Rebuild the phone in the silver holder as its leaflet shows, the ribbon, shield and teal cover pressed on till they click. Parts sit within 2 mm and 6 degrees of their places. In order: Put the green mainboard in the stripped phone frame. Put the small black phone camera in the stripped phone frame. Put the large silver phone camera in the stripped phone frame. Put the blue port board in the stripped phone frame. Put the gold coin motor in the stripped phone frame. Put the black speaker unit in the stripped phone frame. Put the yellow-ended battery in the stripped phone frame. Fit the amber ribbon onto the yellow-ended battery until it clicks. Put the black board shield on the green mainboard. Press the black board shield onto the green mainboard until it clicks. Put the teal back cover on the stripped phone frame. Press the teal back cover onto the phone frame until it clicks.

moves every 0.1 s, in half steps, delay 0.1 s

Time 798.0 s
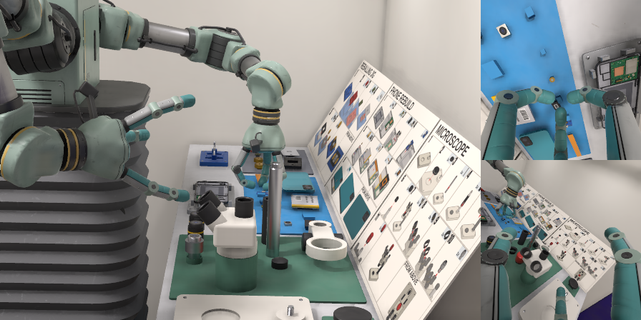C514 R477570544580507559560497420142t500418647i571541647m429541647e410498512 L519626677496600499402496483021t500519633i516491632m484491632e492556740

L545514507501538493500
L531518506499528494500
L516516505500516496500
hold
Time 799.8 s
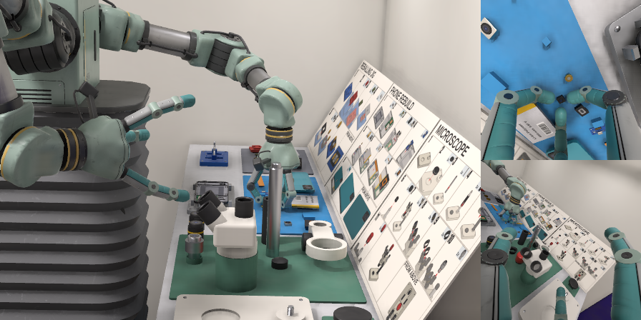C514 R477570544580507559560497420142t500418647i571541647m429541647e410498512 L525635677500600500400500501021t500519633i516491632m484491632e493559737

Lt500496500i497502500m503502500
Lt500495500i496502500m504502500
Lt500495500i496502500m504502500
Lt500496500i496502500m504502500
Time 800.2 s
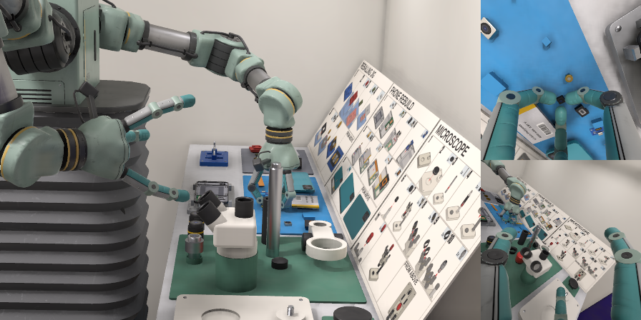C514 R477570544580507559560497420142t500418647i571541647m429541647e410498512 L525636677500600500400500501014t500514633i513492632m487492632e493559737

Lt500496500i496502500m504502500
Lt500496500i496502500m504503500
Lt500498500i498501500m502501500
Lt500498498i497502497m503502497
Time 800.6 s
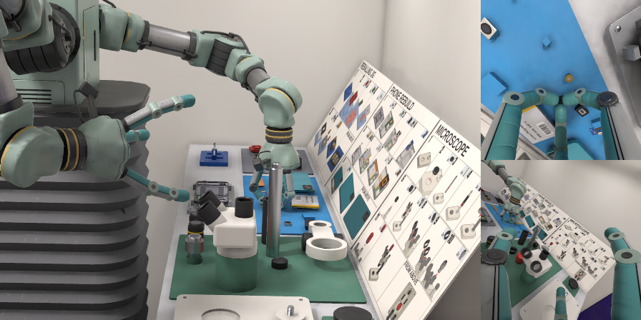C514 R477570544580507559560497420142t500418647i571541647m429541647e410498512 L525635677500600500400500501008t500511633i510494633m490494633e493559737

Lt500498497i495503496m505503496
L499496503
L498492501t500497497
L498484501t500496498i494503496m506503496
L498480501t500496497i493503495m507503495
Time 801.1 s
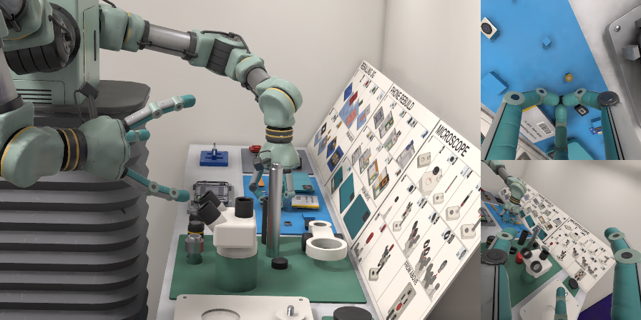C514 R477570544580507559560497420142t500418647i571541647m429541647e410498512 L525635677500600500400500501008t500511632i510494632m490494633e493559737

L498474501
L498474501t500495497i492504494m508504494
L496480502
Lt500494496i491505493m509504493
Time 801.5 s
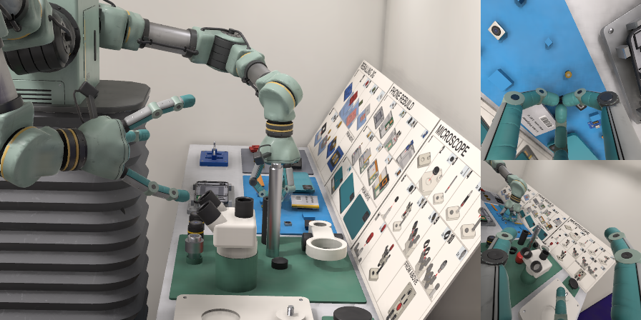C514 R477570544580507559560497420142t500418647i571541647m429541647e410498512 L525631677500600500400500501008t500511632i510494632m490494633e493556738

hold
L499496503
hold
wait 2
L491482500
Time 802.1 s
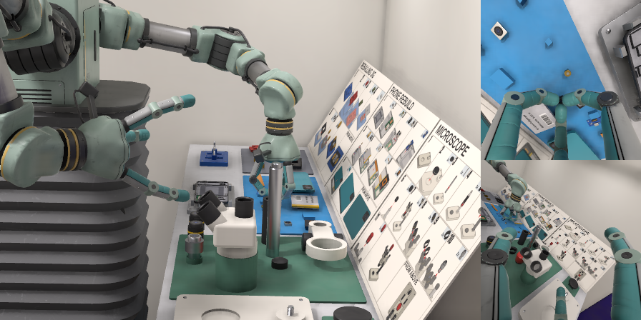C514 R477570544580507559560497420142t500418647i571541647m429541647e410498512 L526631677500600500400500501008t500511632i510494632m490494632e493556738

L479470500
L455462497500498500500e496490514
L432466496
L410476495
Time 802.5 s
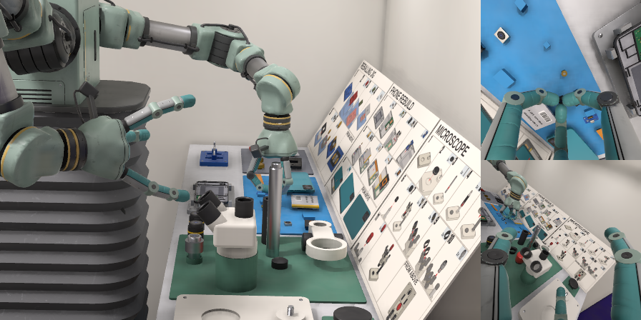C514 R477570544580507559560497420142t500418647i571541647m429541647e410498512 L520626677500600500400500501008t500511632i510494632m490494632e492554740

L396486493500496500500
L393494493
L398498492
L410504495501498502500
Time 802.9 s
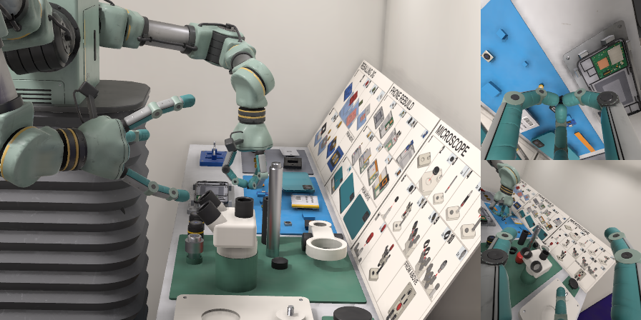C514 R477570544580507559560497420142t500418647i571541647m429541647e410498512 L504625675501600500400501499008t500511632i510494632m490494632e491555743

L426510495
L449516498
L468520499
L482516501
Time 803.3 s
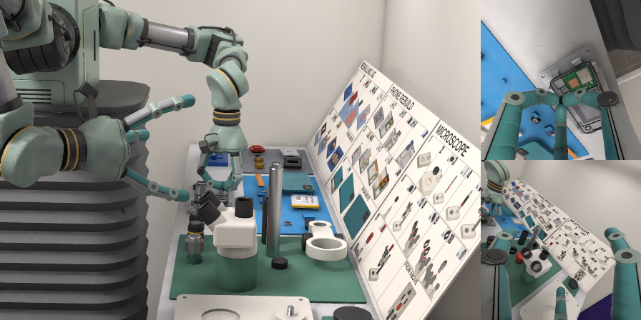C514 R477570544580507559560497420142t500418647i571541647m429541647e410498512 L495627674500600501400500499008t500511632i510494632m490494632e490557743

hold
hold
hold
hold
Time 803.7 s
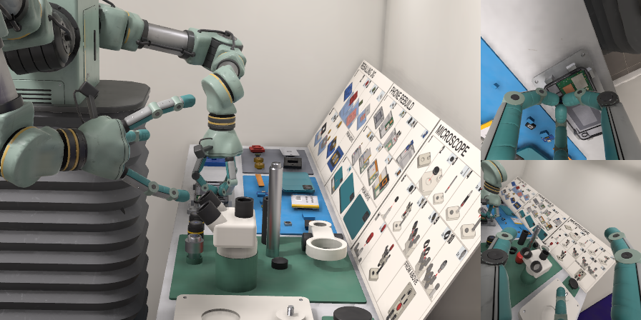C514 R477570544580507559560497420142t500418647i571541647m429541647e410498512 L494628674500600501400500499008t500511632i510494632m490494632e490558743

L501504502
L503508501499498498500
L503512501
L501510502
hold
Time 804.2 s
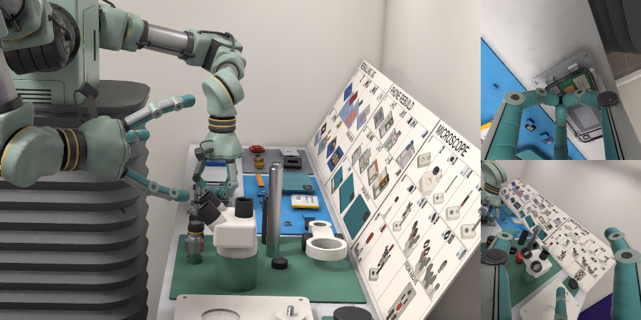C514 R477570544580507559560497420142t500418647i571541647m429541647e410498512 L494630674500600500400500498008t500511632i510494632m490494632e490560743

L498504501
hold
hold
hold
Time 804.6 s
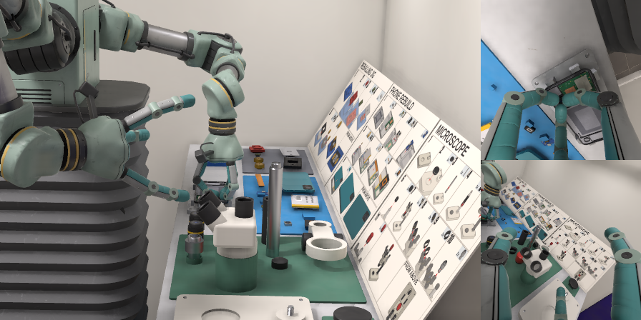C514 R477570544580507559560497420142t500418647i571541647m429541647e410498512 L494631674500600500400500498008t500511632i510494632m490494632e490560743

Lt500496498i493504495m507503495
Lt500499499i497501498m503501498
Lt500501500i501500500m499500500
Lt500502500i502499500m498499500
Lt500504500i503498500m497498500
Lt500505500i504497500m496497500
Li503498500m497498500
Lt500503500
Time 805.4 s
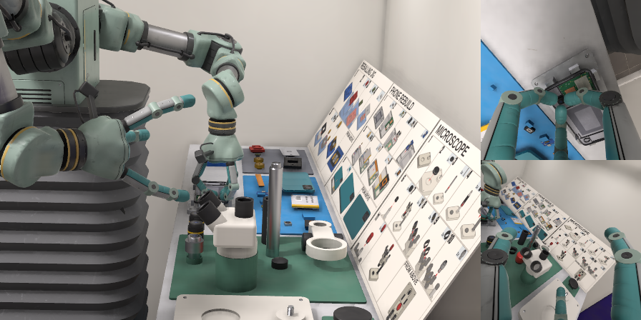C514 R477570544580507559560497420142t500418647i571541647m429541647e410498512 L494631674500600500400500498016t500516632i514492632m486492632e490560743

hold
L499492503
L499488503e499500503
L499480503
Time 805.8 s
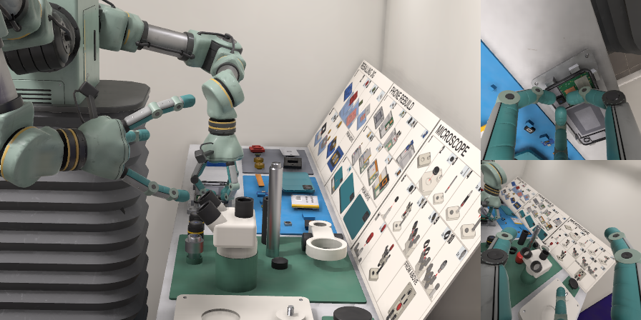C514 R477570544580507559560497420142t500418647i571541647m429541647e410498512 L494630674500600500400500498019t500518632i515491632m485491632e490560743

L496476502
L496470502
L496470502
L498476501
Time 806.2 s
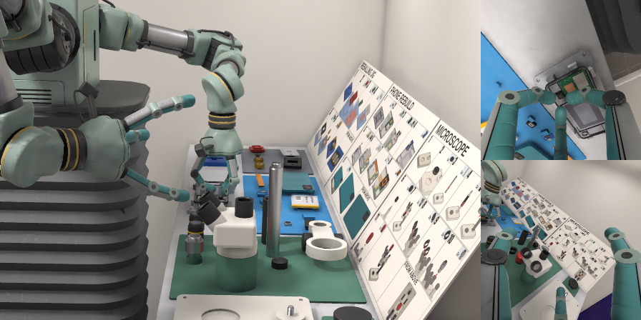C514 R477570544580507559560497420142t500418647i571541647m429541647e410498512 L494627674500600500400500498019t500518632i515491632m485491632e490558743

Lt500500501
hold
hold
hold
L510498492500490500500t500503500i503498500m497498500
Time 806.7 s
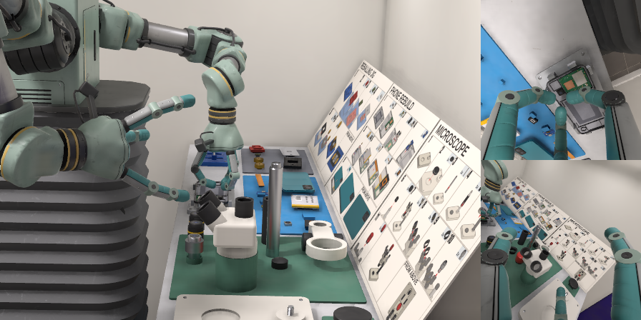C514 R477570544580507559560497420142t500418647i571541647m429541647e410498512 L494625674500600500400500498019t500518633i515491632m485491632e490557743

L521498484500480500500
L530498476500466500500
L534498474500458500500
L534498474500452500500
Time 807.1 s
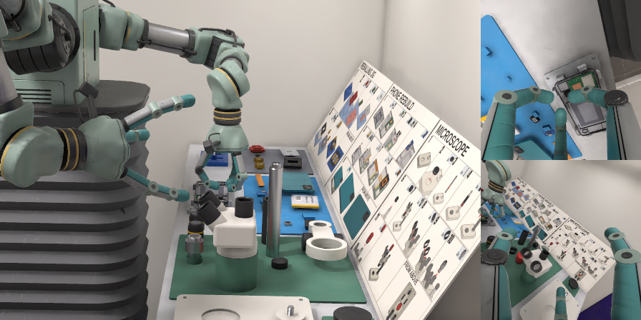C514 R477570544580507559560497420142t500418647i571541647m429541647e410498512 L499625671500600500401500483025t500521633i518490632m482490632e492558740

L534496474499450498500
L534498474499450498500
L534498474499450498500
L534498474500450500500e507522467
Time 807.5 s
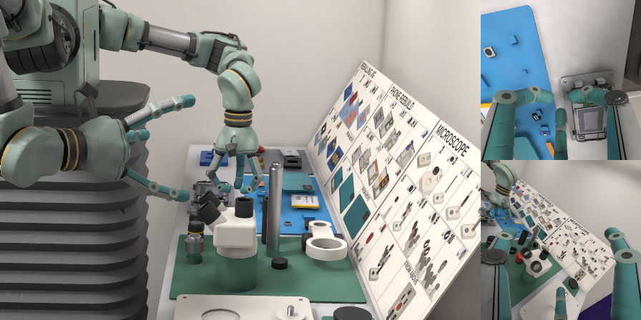C514 R477570544580507559560497420142t500418647i571541647m429541647e410498512 L504625667500600500410500457025t500521633i518490632m482490632e493560736

L536498474500450500500
L534496474500450500500
L534498474500448500500
L533498473499448498500
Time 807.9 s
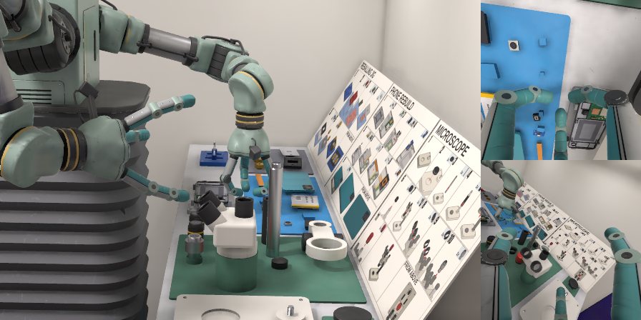C514 R477570544580507559560497420142t500418647i571541647m429541647e410498512 L511625662500600500428500431025t500521633i518490632m482490632e494563730

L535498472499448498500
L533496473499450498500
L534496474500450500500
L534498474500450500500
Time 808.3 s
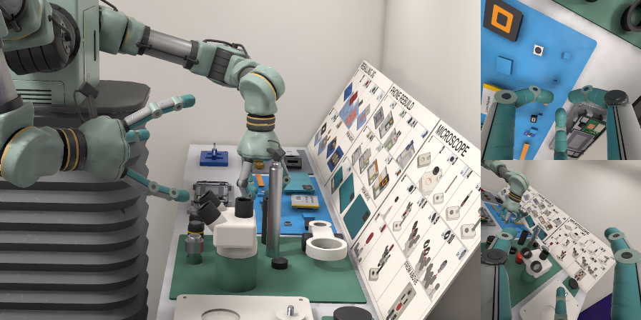C514 R477570544580507559560497420142t500418647i571541647m429541647e410498512 L516625658500600500447500415025t500521633i518490632m482490632e495565725

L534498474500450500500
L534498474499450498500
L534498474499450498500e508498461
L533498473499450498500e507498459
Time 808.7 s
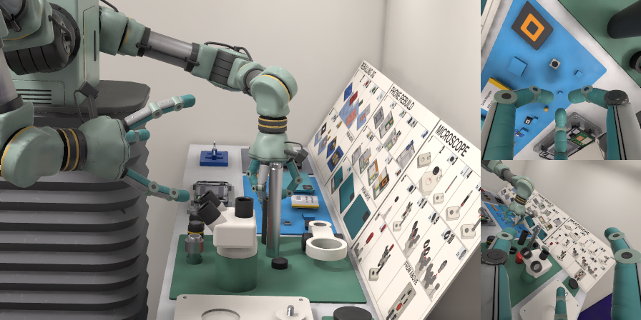C514 R477570544580507559560497420142t500418647i571541647m429541647e410498512 L523625653500600500476500403025t500521633i518490632m482490632e496566719

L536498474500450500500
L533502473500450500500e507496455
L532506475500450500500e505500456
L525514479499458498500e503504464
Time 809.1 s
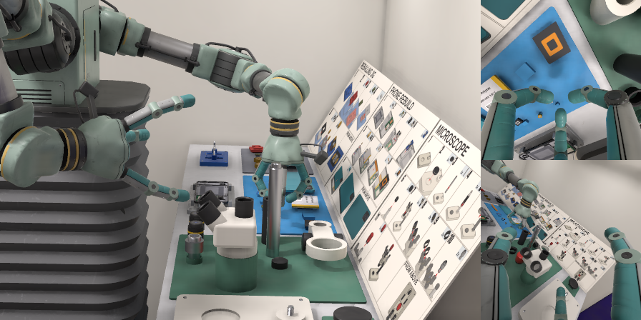C514 R477570544580507559560497420142t500418647i571541647m429541647e410498512 L528626649499600500504500400025t500521633i518490632m482490632e498565713

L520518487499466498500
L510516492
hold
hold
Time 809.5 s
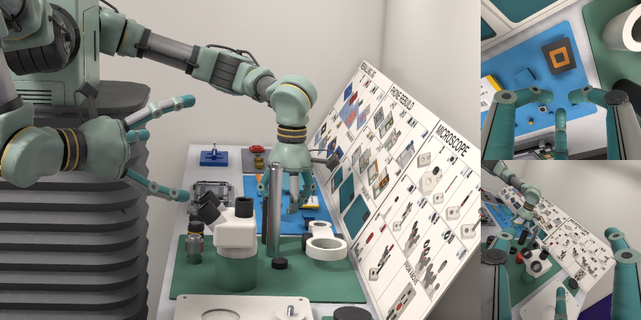C514 R477570544580507559560497420142t500418647i571541647m429541647e409498512 L530629647500600500515500401025t500521633i518490632m482490632e498566710

hold
hold
L496486509500504500500
L488476520500510500500
L479474541500520500500
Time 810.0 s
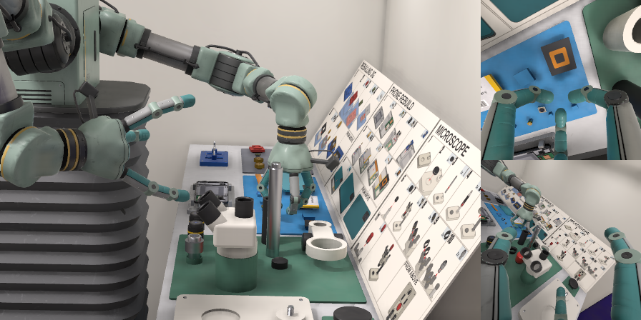C514 R477570544580507559560497420142t500418647i571541647m429541647e409498512 L530627648500600500514500401025t500521633i518490632m482490632e498565711

L469480556500530500500
L467492564500532500500
L468502559500532500500
L475514546500524500500
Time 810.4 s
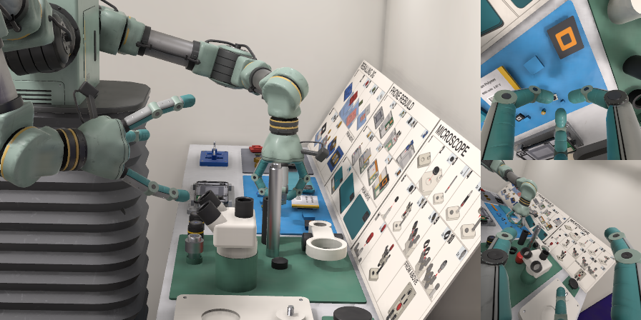C514 R477570544580507559560497420142t500418647i571541647m429541647e409498512 L525626657500600500498500400025t500521633i518490632m482490632e497564721

L482520530500518500500
L489516517
hold
hold
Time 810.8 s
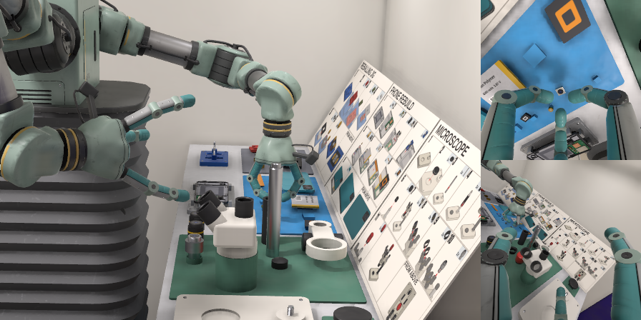C514 R477570544580507559560497420142t500418647i571541647m429541647e409498512 L523628660500600500490500401025t500521633i518490632m482490632e495565725

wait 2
L497504504
L497512504500498500500
L497522504
L496528502
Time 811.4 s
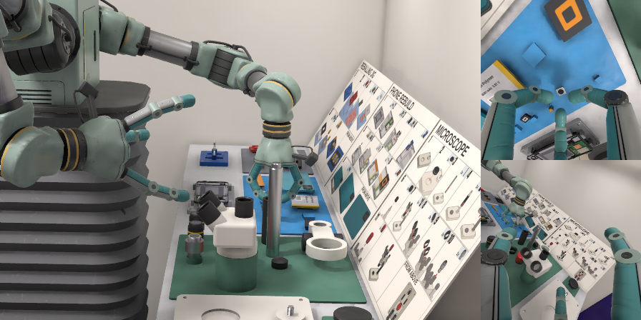C514 R477570544580507559560497420142t500418647i571541647m429541647e410498512 L523630660500600500490500400025t500521633i518490632m482490632e495566725

L496528502
L498524501
L498516501
L498512501
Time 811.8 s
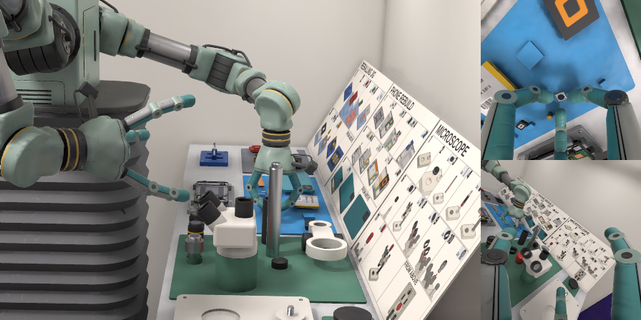C514 R477570544580507559560497420142t500418647i571541647m429541647e410498512 L523635660500600500490500400025t500521633i518490632m482490632e494568724

hold
hold
hold
Lt500495500i497502500m503502500
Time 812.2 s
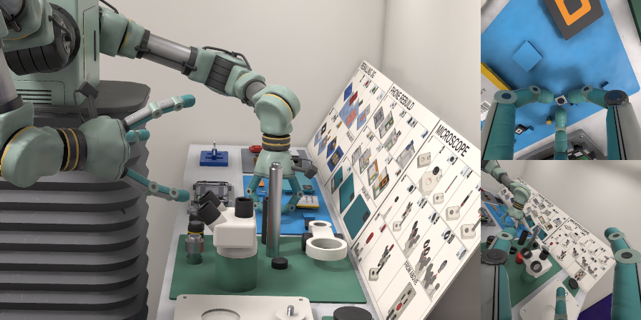C514 R477570544580507559560497420142t500418647i571541647m429541647e409498512 L523636660500600500490500400025t500521633i518490632m482490632e494569724

Lt500494500i496502500m504502500
Lt500494500i496502500m504502500
Lt500496500i496503500m504503500
Lt500496500i496503500m504503500
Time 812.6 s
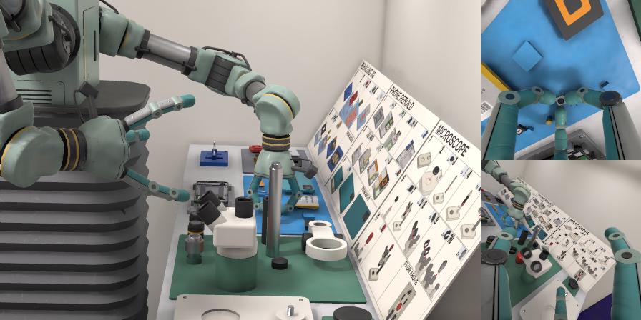C514 R477570544580507559560497420142t500418647i571541647m429541647e409498512 L523636660500600500490500400015t500514633i514492632m486492632e494569724

Lt500496500i496503500m504503500
Lt500499498i498501498m502501498
Lt500498497i495502496m505502496
hold
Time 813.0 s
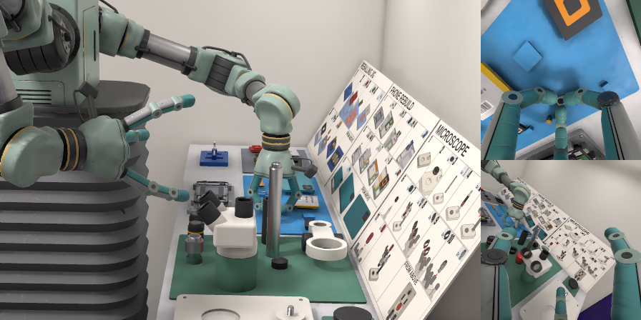C514 R477570544580507559560497420142t500418647i571541647m429541647e410498512 L523635660500600500490500400013t500513632i513493633m487493633e494569724

L498496501
L498490501t500497498i494503496m506503496
L498484501m507503495e500500500
L498478501t500496497i493503495m508503494
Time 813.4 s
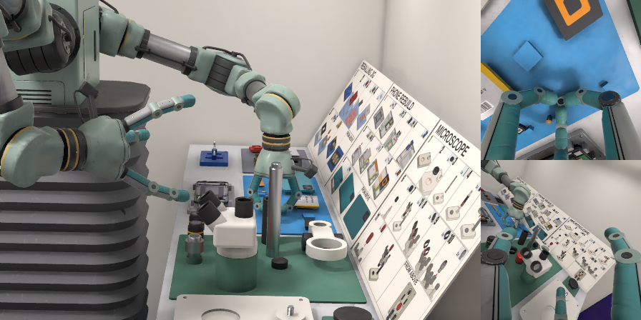C514 R477570544580507559560497420142t500418647i571541647m429541647e410498512 L523635660500600500490500400013t500513632i513493632m487493633e494569724

L497474504i492504495m509504494
L499474503t500495497i491504494
L499478503m510504493
hold
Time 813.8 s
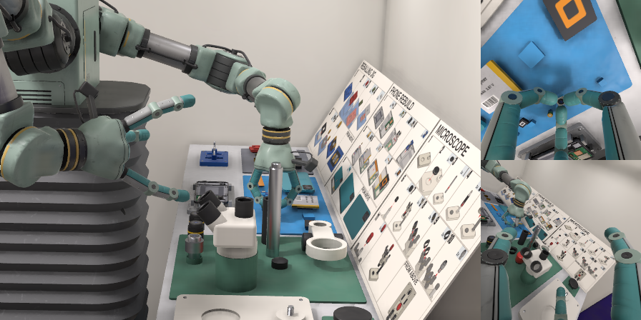C514 R477570544580507559560497420142t500418647i571541647m429541647e409498512 L523631660500600500491500400013t500513632i513493632m487493633e495567725

hold
hold
hold
L491484505
L482472508500498500500
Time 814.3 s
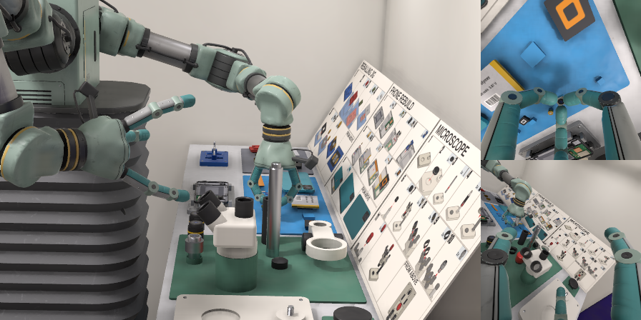C514 R477570544580507559560497420142t500418647i571541647m429541647e409498512 L523630660500600500490500400013t500513632i513493632m487493633e495567725

L460466515500494500500
L442468523500492500500
L421478530498490501500
L407486535498490501500
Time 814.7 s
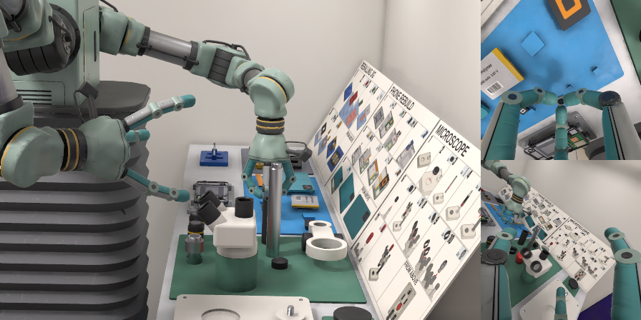C514 R477570544580507559560497420142t500418647i571541647m429541647e409498512 L515626663500600500494500400013t500513632i513493632m487493633e494565730

L404494537500488500500
L409498534500490500500e477520540
L422504529501490502500e477524533
L437510523
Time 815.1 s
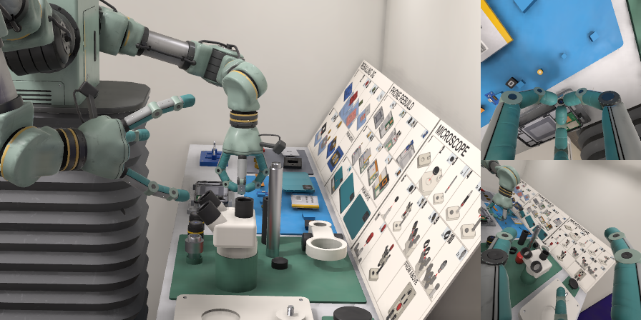C514 R477570544580507559560497420142t500418647i571541647m429541647e410498512 L501625668500600500500500400013t500513632i513493632m487493633e490567738

L455516518
L470520512500498500500
L483516507500498500500
hold
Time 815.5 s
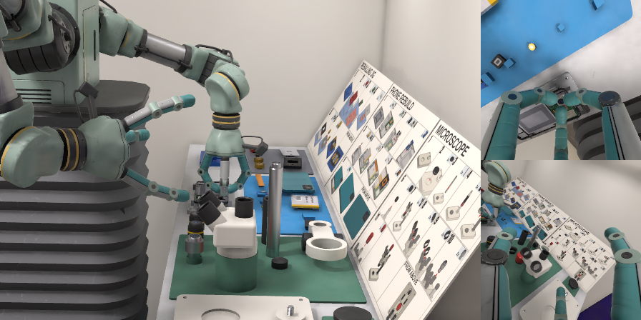C514 R477570544580507559560497420142t500418647i571541647m429541647e410498512 L495628670500600500502500400013t500513632i513493632m487493633e487571740

hold
Lm511503493
hold
hold
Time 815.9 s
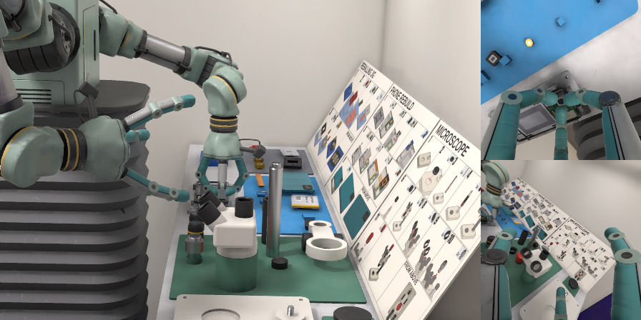C514 R477570544580507559560497420142t500418647i571541647m429541647e410498512 L495629670500600500502500400013t500513632i513493632m487493633e487571740

L498502501
L498506501
L498510501
L498508501
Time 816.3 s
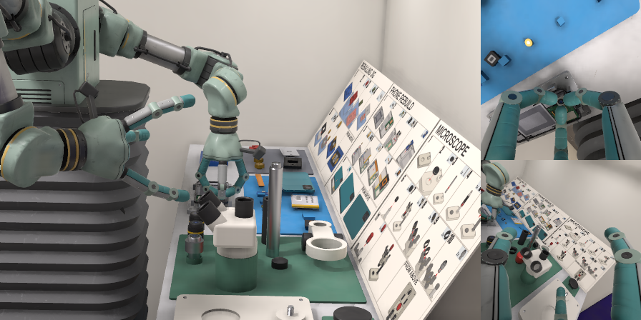C514 R477570544580507559560497420142t500418647i571541647m429541647e410498512 L495630670500600500502500400013t500513632i513493632m487493633e487571740

L498506501
hold
Lt500496498m511503492
L499500503
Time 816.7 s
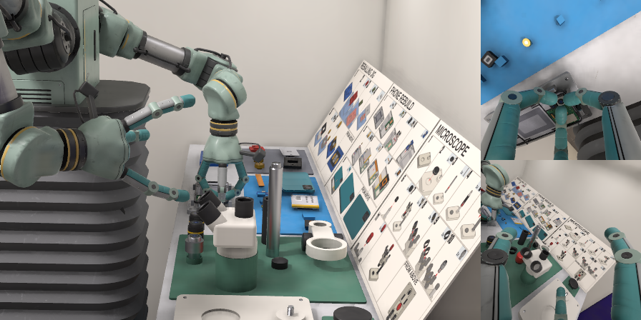C514 R477570544580507559560497420142t500418647i571541647m429541647e410498512 L495631670500600500502500400013t500513632i513493632m487493633e487572740

hold
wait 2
Lt500497498i492503495m509502494
Lt500499499i497501498m503501498
Lt500501500i501500500m499500500
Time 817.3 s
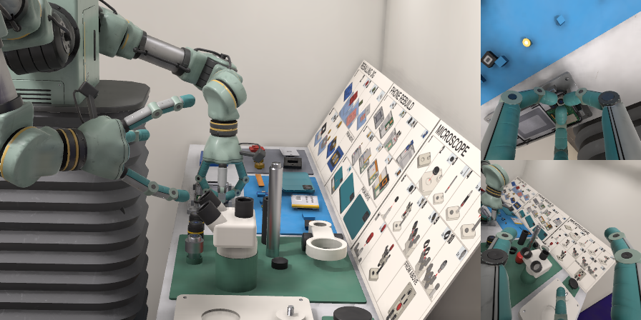C514 R477570544580507559560497420142t500418647i571541647m429541647e410498512 L495631670500600500502500400013t500513632i513493632m487493632e487572740

Lt500502500i502499500m498499500
Lt500504500i504498500m497498500
L496498502t500504500m496497500
Lt500503500
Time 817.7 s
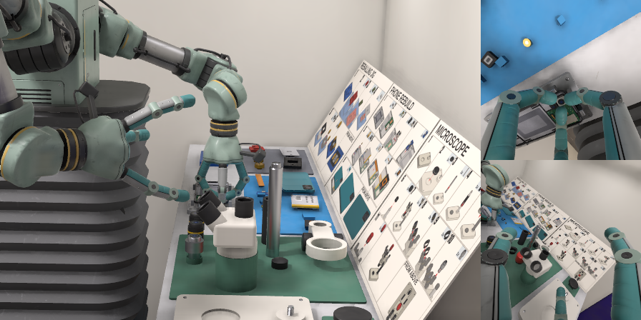C514 R477570544580507559560497420142t500418647i571541647m429541647e410498512 L495631670500600500502500400017t500516632i515492632m485492632e487572740

Lm497498501
hold
L498494501
L498488501
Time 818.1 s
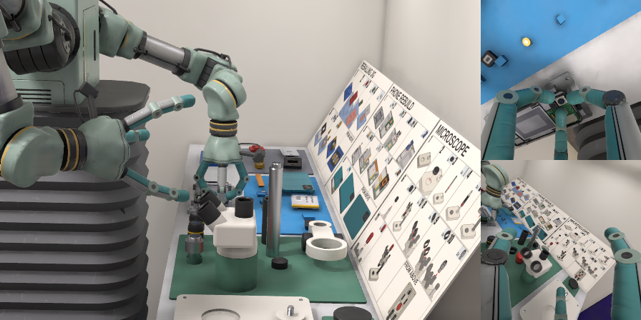C514 R477570544580507559560497420142t500418647i571541647m429541647e410498512 L495631670500600500502500400022t500518632i517491632m482490632e487572740

L498480501
L498474501t500501500m501500500
L498470501
L498470501i500499500
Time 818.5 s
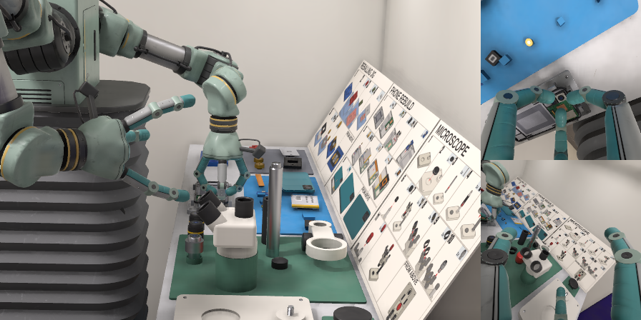C514 R477570544580507559560497420142t500418647i571541647m429541647e410498512 L495628670500600500502500400023t500519632i517491632m482490633e488570740

L498476501
hold
hold
hold
